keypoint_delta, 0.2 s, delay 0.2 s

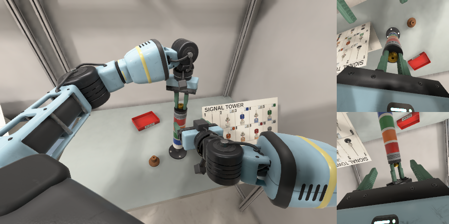R 75 319 350, -19 34 92, -98 1 -20, 90. L 51 312 455, 1 100 0, -95 0 31, 24. Base. Head 25 37. Camera 621, 0 61 80, 100 0 0

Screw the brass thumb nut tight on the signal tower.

R500500500 L499500500471500511529500489 B500500500 E499500
